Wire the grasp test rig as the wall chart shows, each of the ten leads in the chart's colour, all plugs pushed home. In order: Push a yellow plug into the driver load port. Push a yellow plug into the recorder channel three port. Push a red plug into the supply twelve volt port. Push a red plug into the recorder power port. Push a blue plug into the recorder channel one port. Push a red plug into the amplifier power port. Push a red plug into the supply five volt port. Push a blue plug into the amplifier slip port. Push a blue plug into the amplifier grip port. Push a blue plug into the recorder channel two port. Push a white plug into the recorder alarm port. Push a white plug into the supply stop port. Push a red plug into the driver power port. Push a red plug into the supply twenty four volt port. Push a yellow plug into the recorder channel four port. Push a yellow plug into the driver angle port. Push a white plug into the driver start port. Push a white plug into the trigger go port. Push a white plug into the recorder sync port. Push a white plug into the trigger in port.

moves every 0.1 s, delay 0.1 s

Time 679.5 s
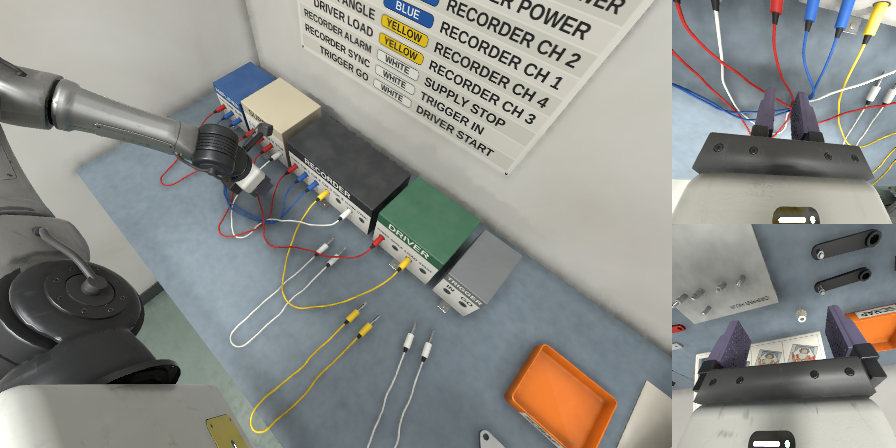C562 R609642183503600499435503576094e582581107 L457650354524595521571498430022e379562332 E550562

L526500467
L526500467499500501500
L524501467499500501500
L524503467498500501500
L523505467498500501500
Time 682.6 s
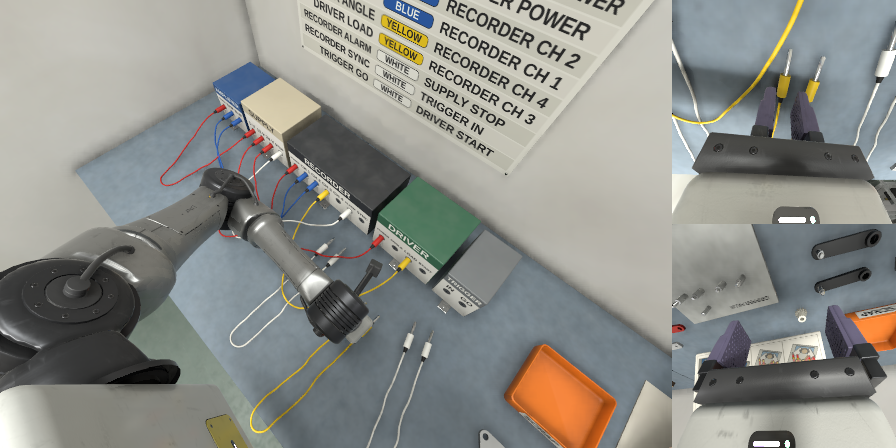C562 R609643183503600499435503576094e582581107 L507666284516598512570497429022e442628334 E550562

L501509501
L501510501
L500510501
L500509500
L500508500
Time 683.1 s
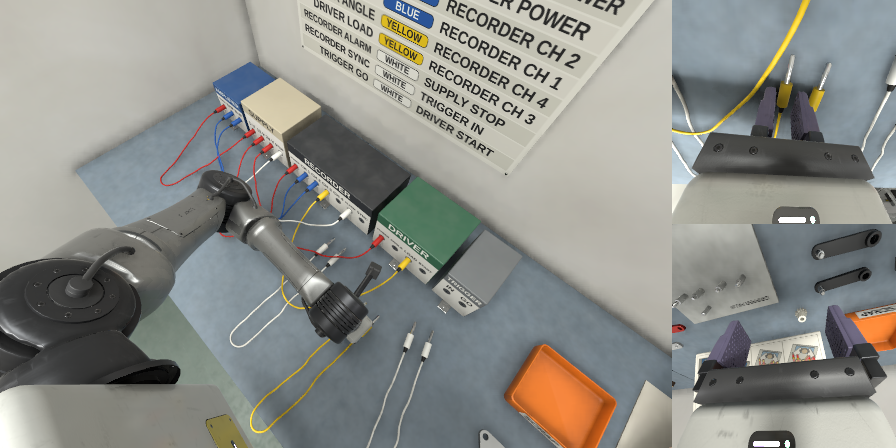C562 R609643183503600499435503576094e582581107 L507671285516598512570497429022e441629333 E550562

L501507500
L501504500
L500501500
hold
hold
L499500499
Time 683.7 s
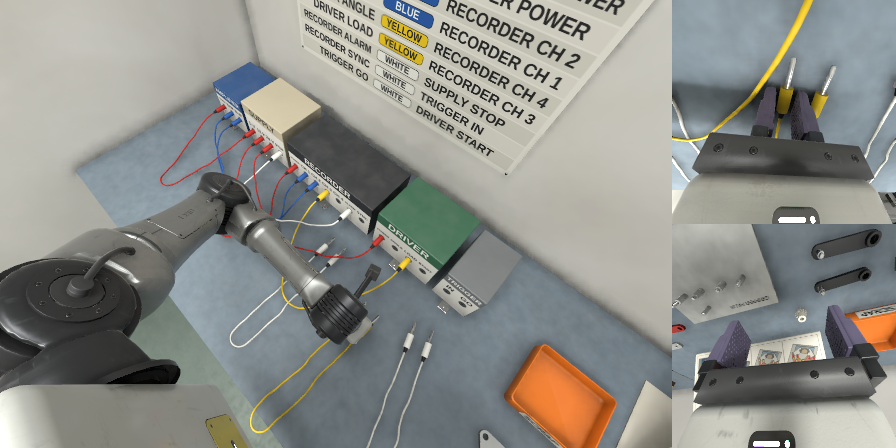C562 R609643183503600499435503576094e582581107 L507673285516598512570497429022e440630332 E550562

L499500499500500500478
L499500499
hold
hold
hold
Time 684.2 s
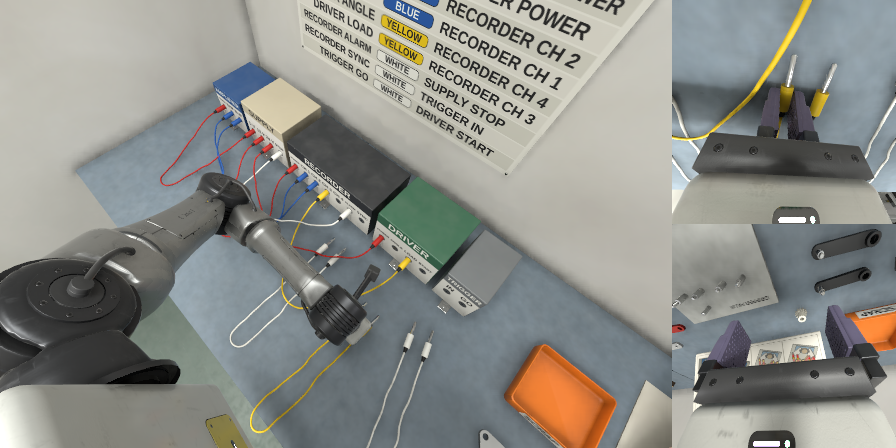C562 R609643183503600499435503576094e582581107 L507673284516598512570497429012e440630332 E550562

hold
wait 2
L500496500
L500492500
L500487500
L500483500
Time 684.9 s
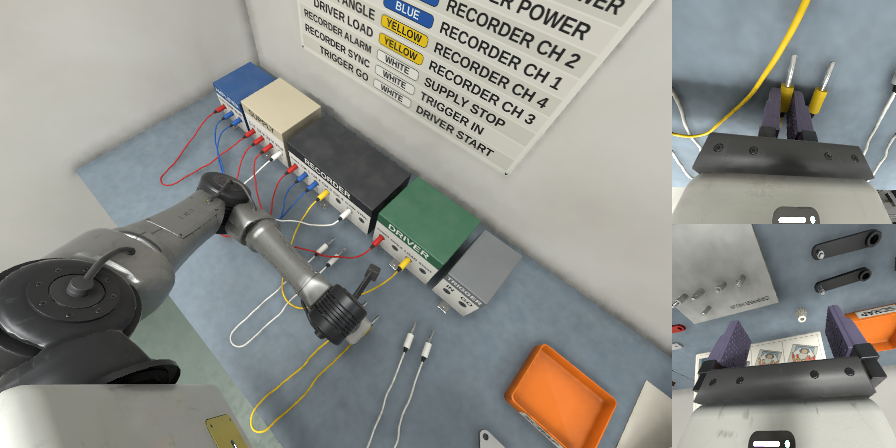C562 R609643183503600499435503576094e582581107 L507671284516598512570497429012e441629333 E550562

L500481500
L500481500
L500481500e509492506
L500482501e511487510
L499484504e508483512
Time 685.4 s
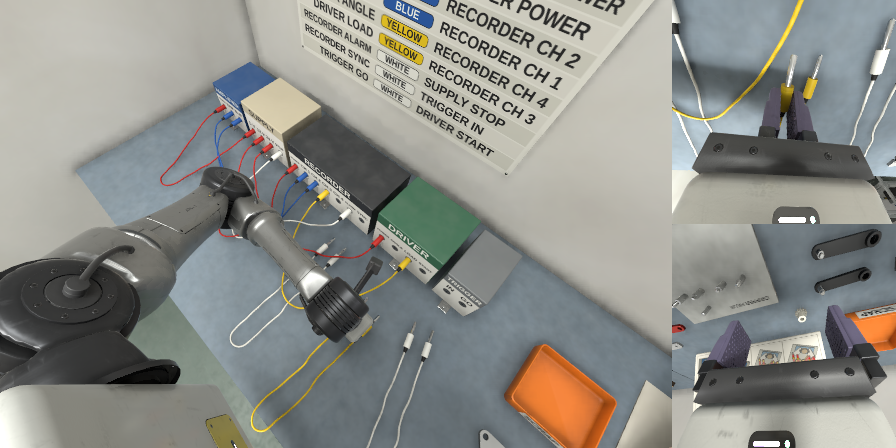C562 R609643183503600499435503576094e582581107 L507660284517598512570497429012e445625336 E550562

L496488507
L493491513
L491493520
L488495526500499501500
L486497530
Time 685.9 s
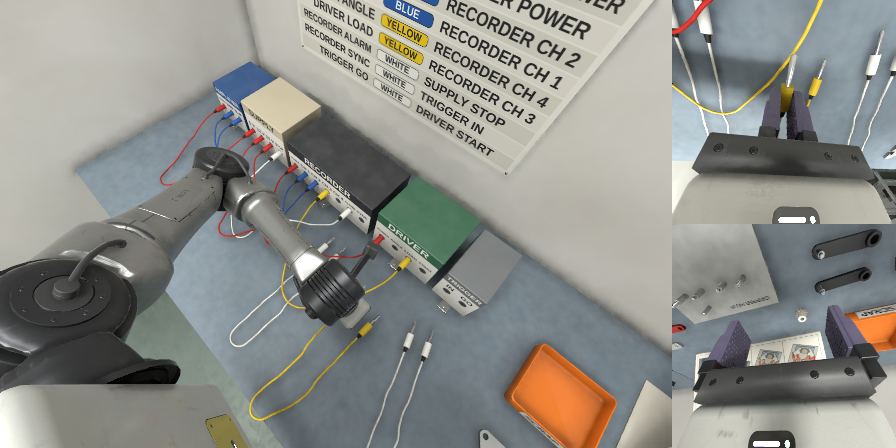C562 R609642183503600499435503576094e582581107 L504654291516598512570497429012e437616342 E550562

L486498531500499500500
L486498532
L487499532
L487499531500499500500
L488499529
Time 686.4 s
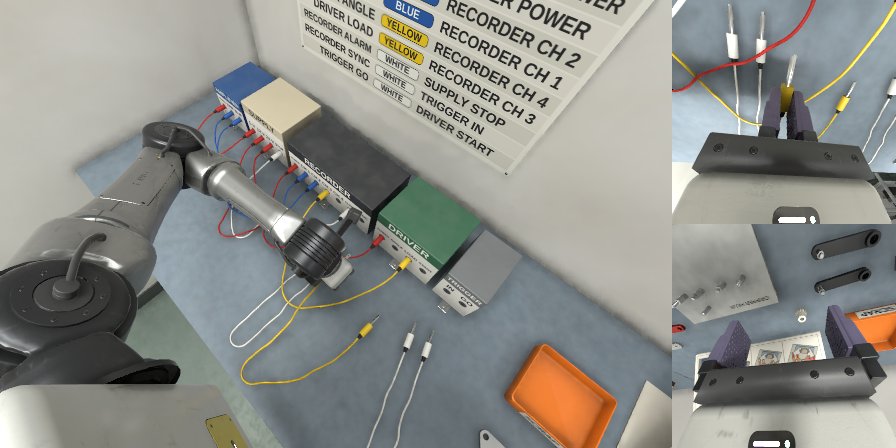C562 R609642183503600499435503576094e582581107 L496653309515598512572498430012e419605345 E550562

L488500527
L489500526
L491501525
L492502525
L492502526
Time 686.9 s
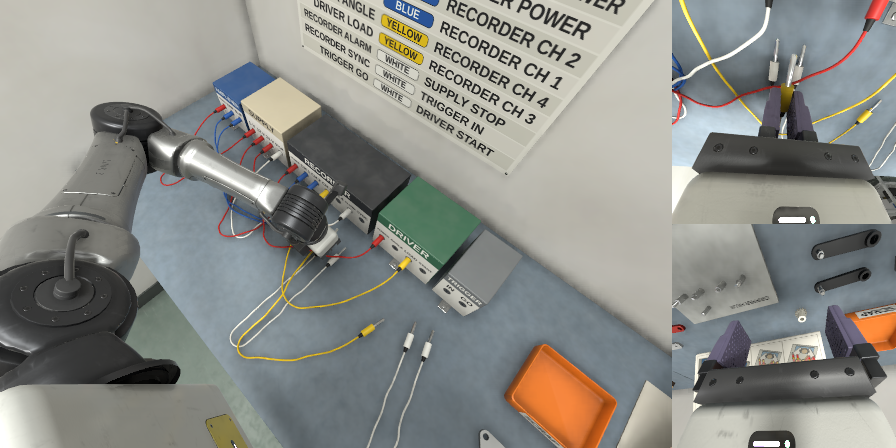C562 R609642183503600499435503576094e582581107 L490653323515598512572498431012e407596345 E550562

L491502526
L491503526
L492506523
L495509519
L499514513
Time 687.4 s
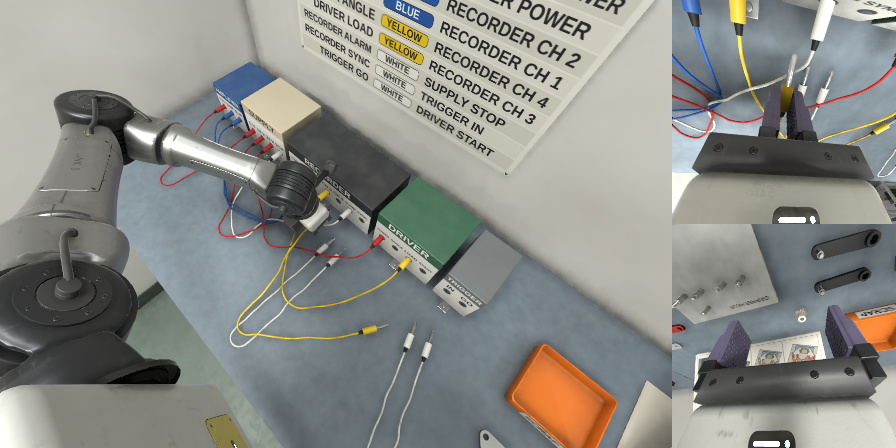C562 R609642183503600499435503576094e582581107 L485656337515598513572498431012e401591344 E550562

L502516507
L504513504
L504507503
hold
hold
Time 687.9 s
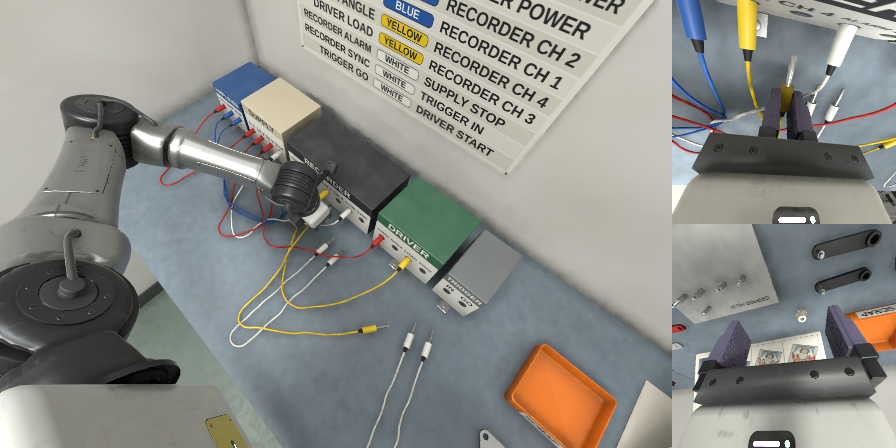C562 R609642183503600499435503576094e582581107 L486662340515598513572498431012e402593344 E550562

L500500500
hold
hold
L501500502
L503500504
L505500506500499500500
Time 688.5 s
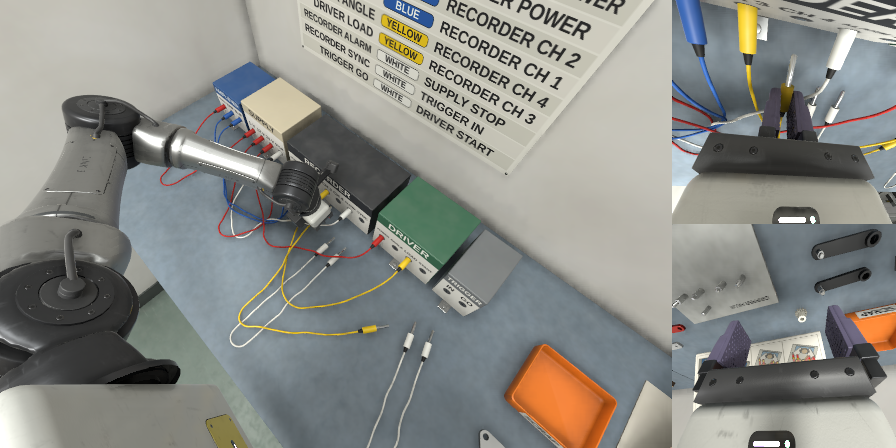C562 R609642183503600499435503576094e582581107 L487662341515598513572498431012e403594344 E550562

L506500507
L505500506
L504500505
L503500504
L503500503
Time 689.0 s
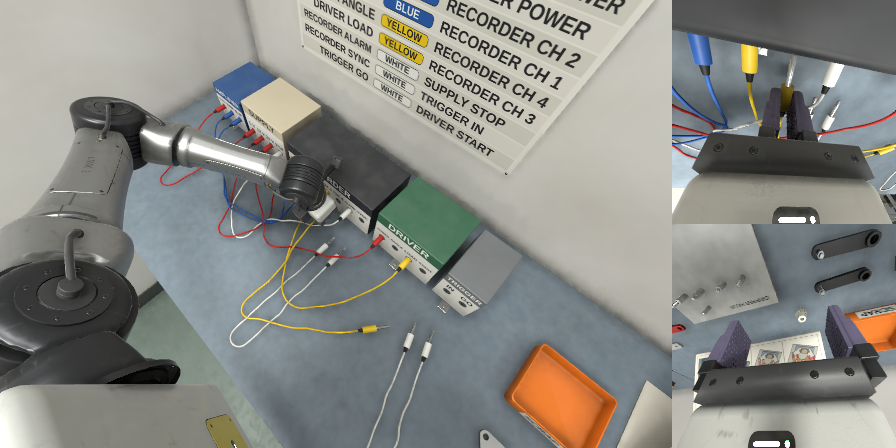C562 R609642183503600499435503576094e582581107 L490662344515598513573498431012e405595344 E550562

L503500503
L503499502
L503500502
L502500502
L502500502
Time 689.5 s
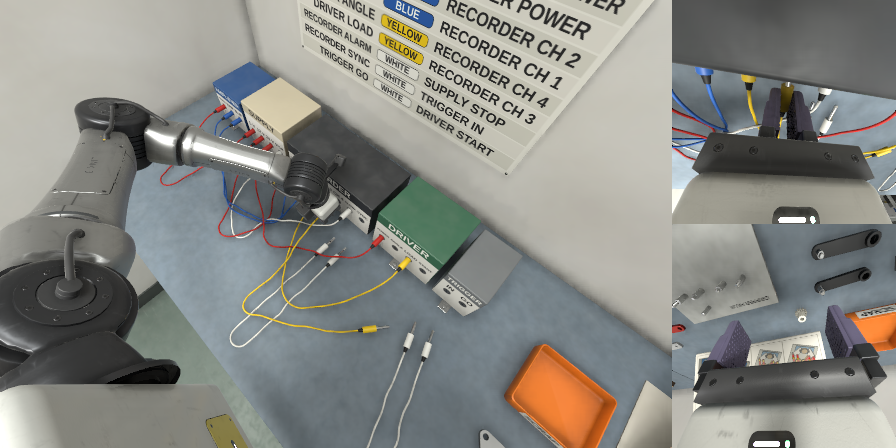C562 R609642183503600499435503576094e582581107 L491662345515598513573498431012e406595345 E550562

L501500502
L501500502
hold
hold
hold
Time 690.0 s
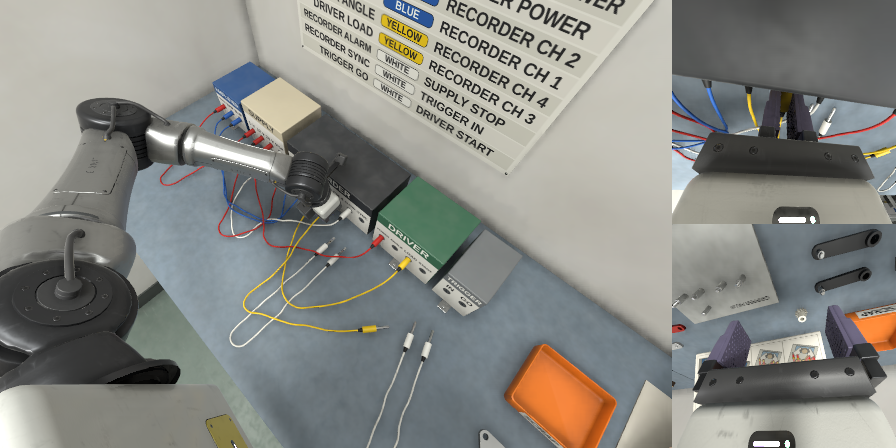C562 R609642183503600499435503576094e582581107 L492662346515598513573498431012e406595345 E550562

L501500502
L502501503
L503501504
L504500505
L504500505
L504500506
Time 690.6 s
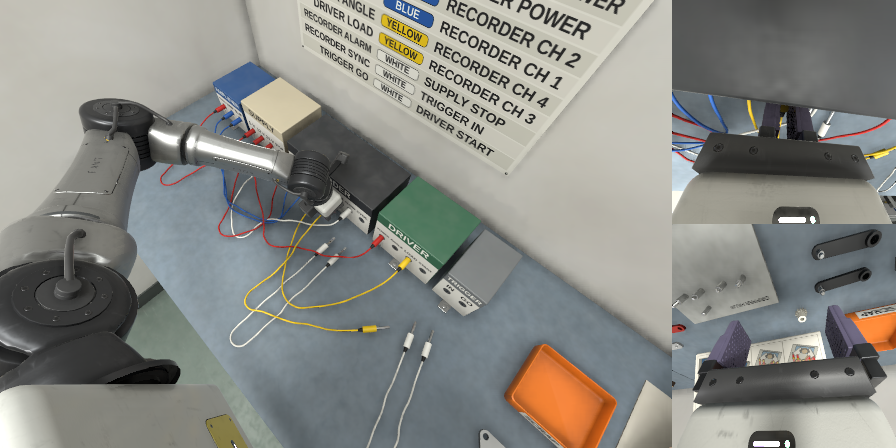C562 R609643183503600499435503576094e582581107 L493662347515598513572497431012e408596345 E550562

L504501506
L504501506
L504501506
L505501507
L506501508
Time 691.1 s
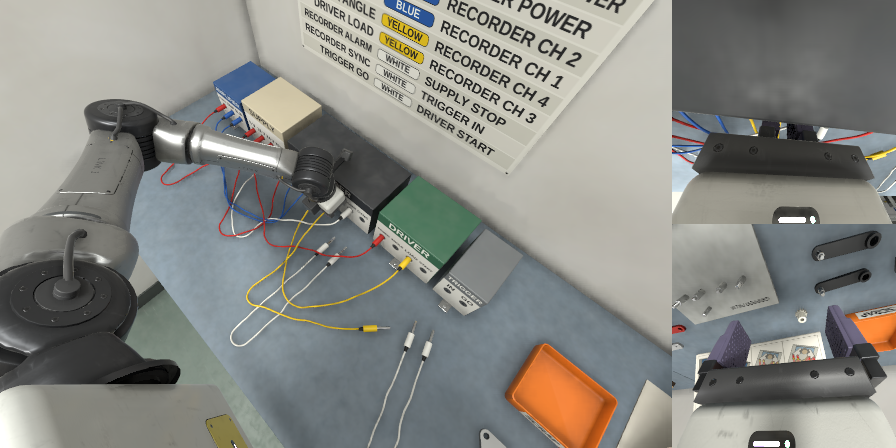C562 R611639178503600498435503576094e584578102 L496659344515598512572497431012e411593340 E550562

L507500508
L506500507
L505500507
L504500506
hold
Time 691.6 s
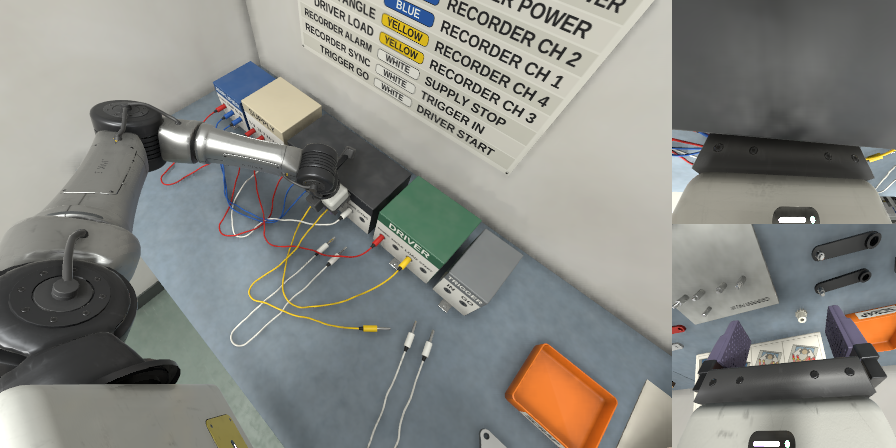C562 R611639178503600498435503576094e584578102 L498659345515598512572497431012e412594340 E550562

hold
L502500504
L501500502
L500500501
L499500500
L499500499
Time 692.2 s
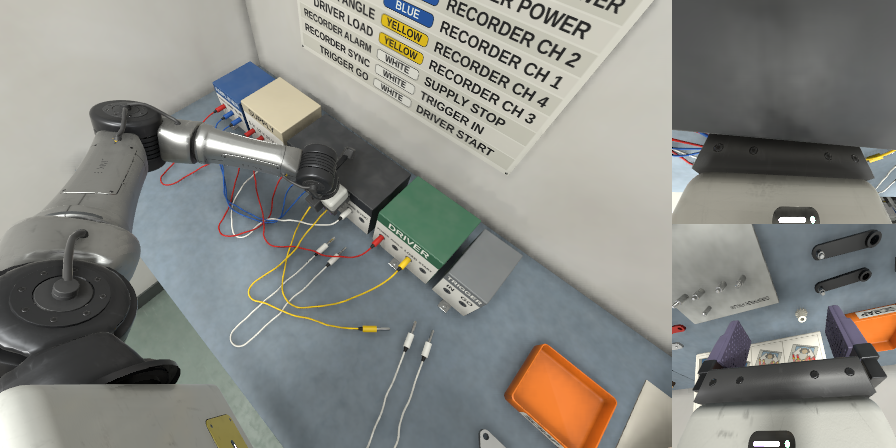C562 R609642183503600499435503576094e582581107 L496662351515598512572497431012e410597346 E550562

hold
hold
L499500499500500500515
L498500499500500500510
hold
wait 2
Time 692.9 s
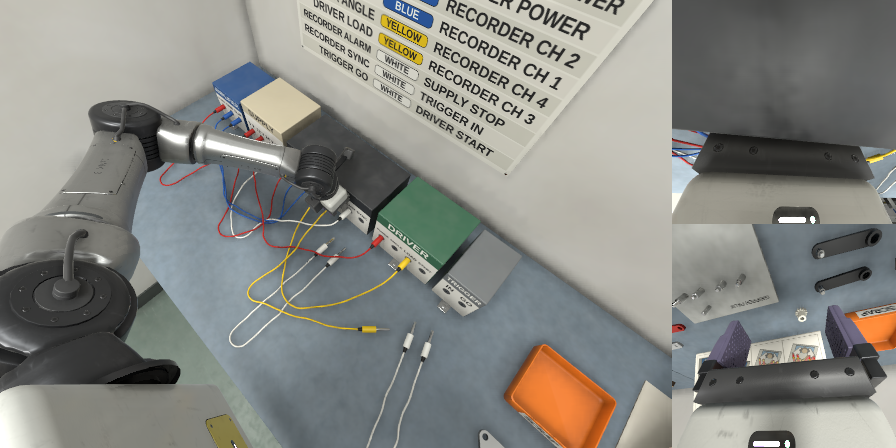C562 R609642183503600499435503576094e582581107 L495662350515598513573498431022e410597345 E550562

L501500500
L500498499
L498495498
L497491497e497492502
L496489496
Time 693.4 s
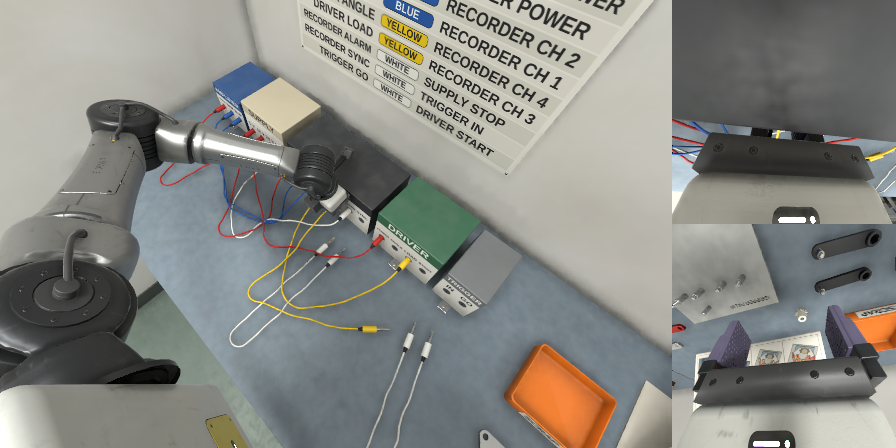C562 R609643183503600499435503576094e582581107 L495661350515598513573498431022e409595346 E550562

L495488495
L494490493
L491491491500500500504
L488492488
L485493483
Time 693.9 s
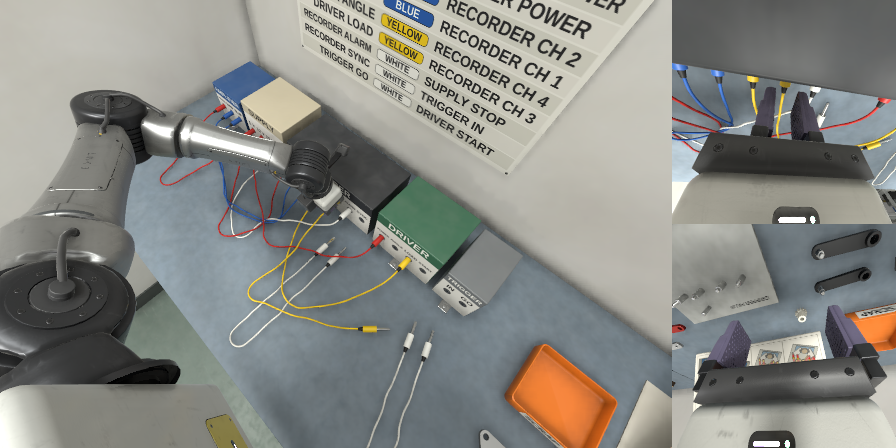C562 R609642183503600499435503576094e582581107 L491654346515598513573498431022e405591345 E550562

L484494480
L488496477500502500500
L497497474500507500500
L507499470500511500500
L516500466500514500500
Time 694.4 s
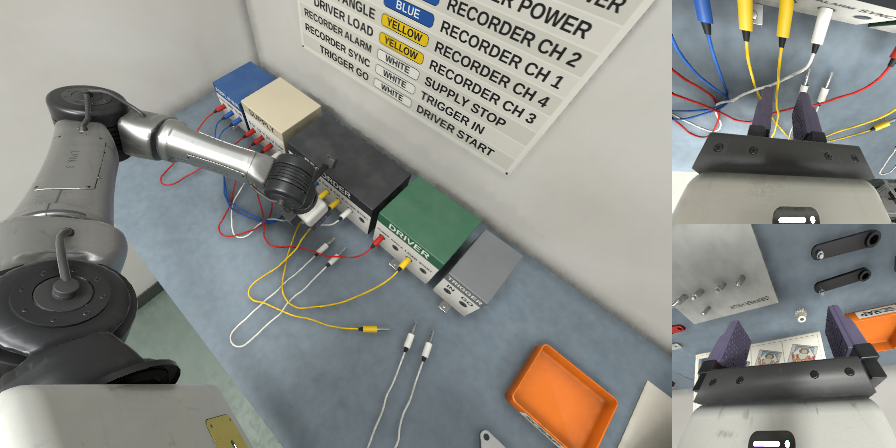C562 R609642183503600499435503576094e582581107 L486652333516598512568498426026e402591344 E550562

L520501464500515501500
L520501464500516500500
L520502463499516500500e530518503
L520502463500516500500
L520503464500515500500
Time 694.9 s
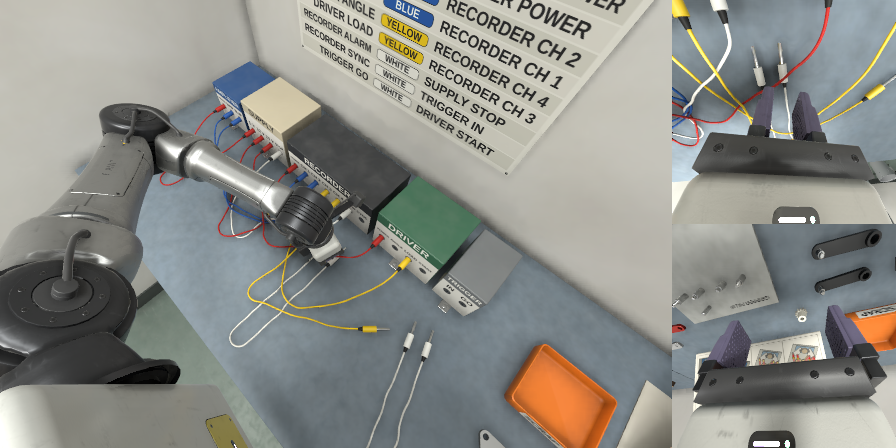C562 R609642183503600499435503576094e582581107 L497652313519598507543498410026e418602346 E550562

L519506464500514500500
L519508464500513500500
L518510464500512500500
L518511465500512500500
L517510467499511500500e533517491
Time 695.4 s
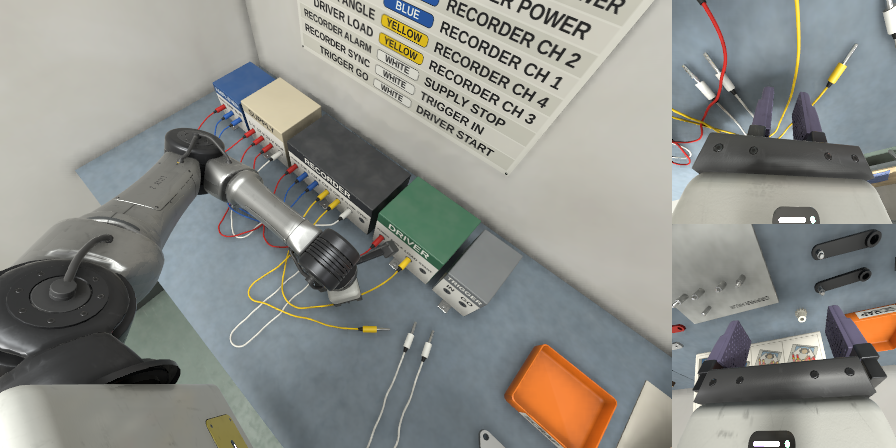C562 R609642183503600498435503576094e582581107 L508657294520598502519499402026e438615342 E550562

L515510471499510500500
L513509477500509500500
L509508483500507500500
L506508489500504500500
L503508494500502500500
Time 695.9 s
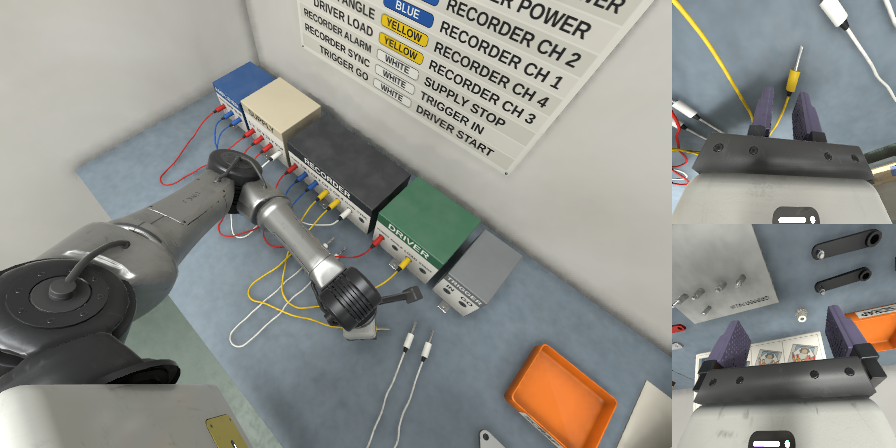C562 R609642183503600499435503576094e582581107 L515662280520598499502498400026e449621338 E550562

L501508496
L501508498
L501508498
L501508499
L500509499
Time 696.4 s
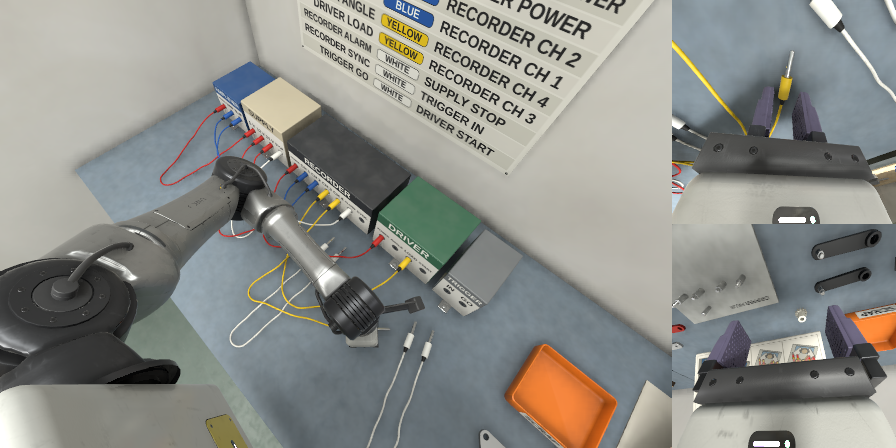C562 R609642183503600499435503576094e582581107 L516666279520598498501498400026e450624336 E550562

L500510500
L500510500
L500509500
L500508500
L500506501
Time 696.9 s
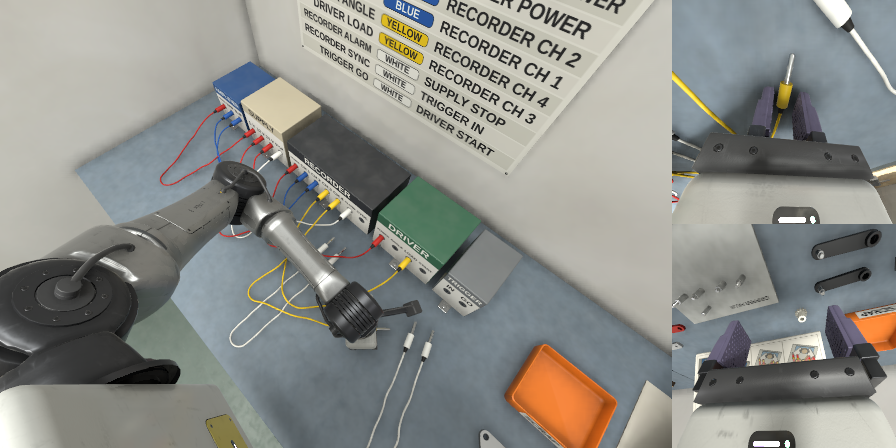C562 R609642183503600499435503576094e582581107 L516672279520598498501498400026e448625335 E550562

L500503501
L500501500
hold
hold
L500500500500500500474
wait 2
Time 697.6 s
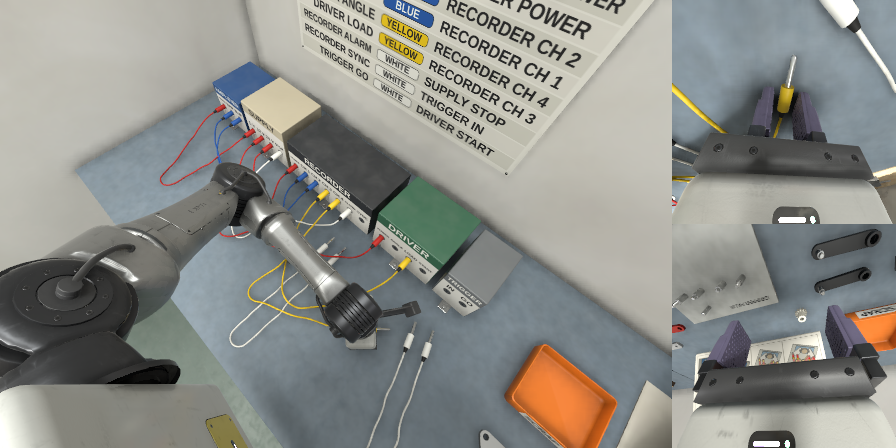C562 R609642183503600499435503576094e582581107 L516673279520598498501498400026e448626335 E550562

hold
hold
hold
hold
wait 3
L500496500500499500500
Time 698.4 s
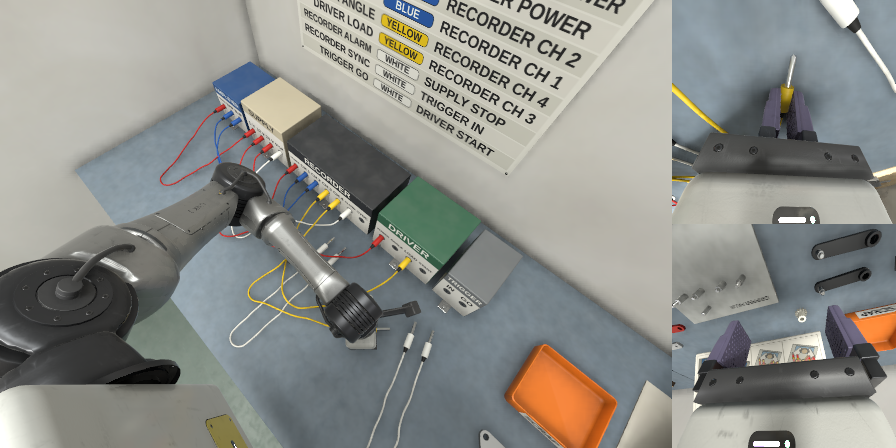C562 R609642183503600499435503576094e582581107 L516673279520598498501498400012e448626335 E550562

L500491501500497500500
L500485502500494500500
L500482502500493500500
L499480502500493500500
L500480503500492500500e505493504
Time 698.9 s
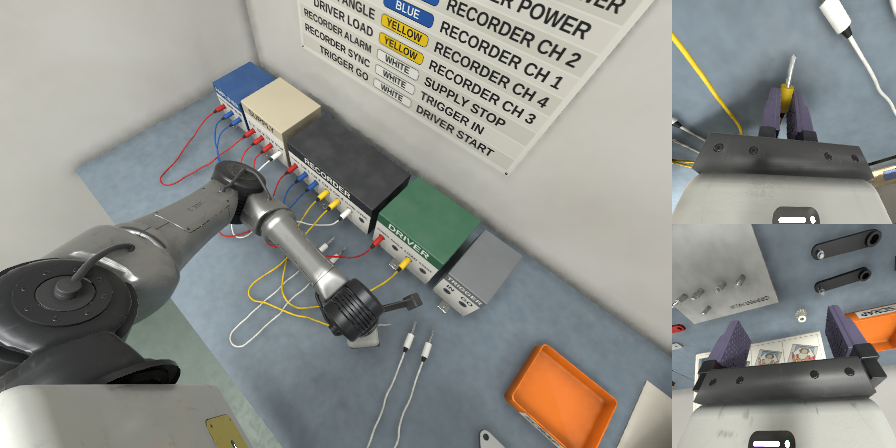C562 R609642183503600499435503576094e582581107 L516665280520598500512498401012e449624336 E550562

L500483504500492500500
L500486504500492500500
L500489507500491500500
L499491510500490500500
L499494513500489500500
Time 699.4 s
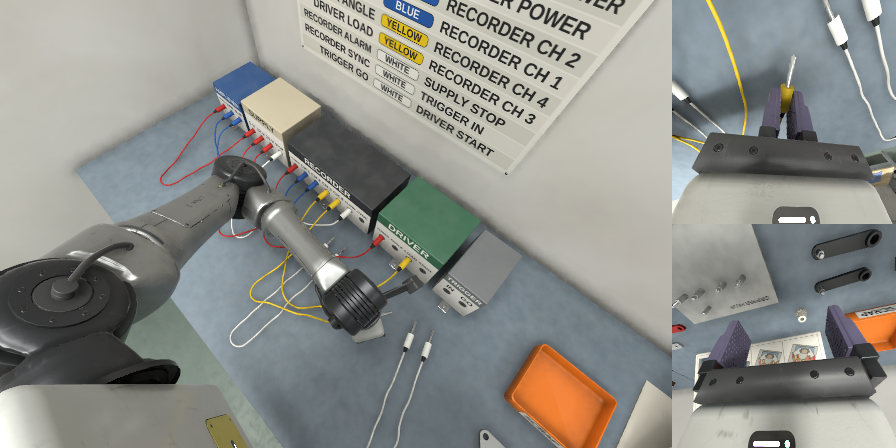C562 R609642183503600499435503576094e582581107 L516657283520598504528498404012e449622337 E550562

L499497514500489500500
L499499515500489500500
L498500515500488500500
L498499515500488500500
L498498514501488500500
